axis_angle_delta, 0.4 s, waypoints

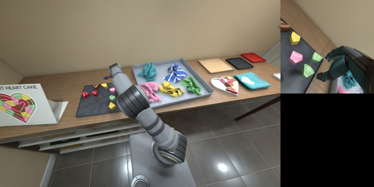R 580 218 148, 0 0 -100, 100 -4 0, 49, tips 12 9 105, 18 70 105, 3 70 106. Base. Head -10 52. Camera 14 146 678, 61 -11 -79, -17 -98 0

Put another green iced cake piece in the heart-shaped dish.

position: 0.1 0.3 -11.1; rotation: -0.17 -0.70 -0.70 0.8; gripper: 4.9; thumb: 0.0 0.1 0.0; index: 0.0 0.0 0.0; middle: 0.0 0.0 0.0
base: 0.0 0.0 0.0
